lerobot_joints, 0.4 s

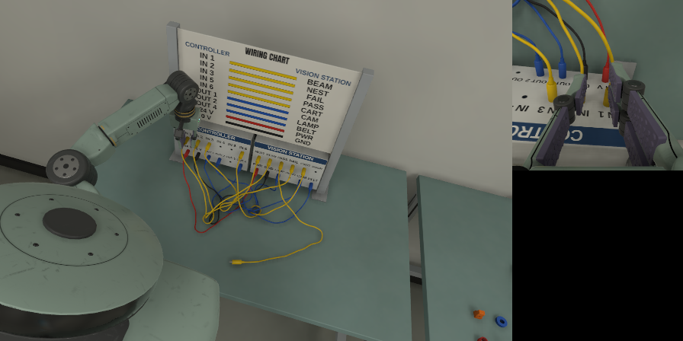R joints -56 105 76 87 80 99 141, 785 106 162, 13 2 -99, -11 99 0, 24. Torso joints 611. Base. Camera -32 -233 1041, 66 8 -75, 24 -96 12
{"j1.pos": -56.0, "j2.pos": 104.9, "j3.pos": 76.4, "j4.pos": 86.5, "j5.pos": 80.3, "j6.pos": 98.5, "j7.pos": 140.7, "grip.pos": 20, "t1.pos": 611.2, "forward.pos": 0.0, "left.pos": 0.0, "turn_left.pos": 0.0}

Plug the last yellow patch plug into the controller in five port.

{"j1.pos": -59.2, "j2.pos": 108.8, "j3.pos": 75.4, "j4.pos": 108.1, "j5.pos": 74.4, "j6.pos": 96.8, "j7.pos": 92.8, "grip.pos": 20, "t1.pos": 611.2, "forward.pos": 0.0, "left.pos": 0.0, "turn_left.pos": 0.0}
